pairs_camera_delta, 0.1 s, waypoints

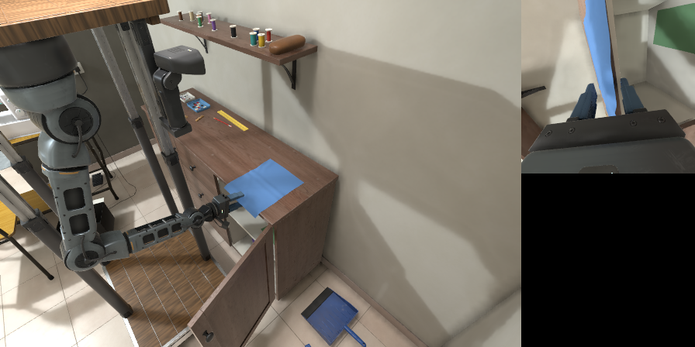R -91 114 1150, 76 -26 60, -13 84 53, 44. Camera 1650, -5 -74 -67

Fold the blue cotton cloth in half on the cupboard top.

position x=+0 y=+0 z=+0 grip=-40
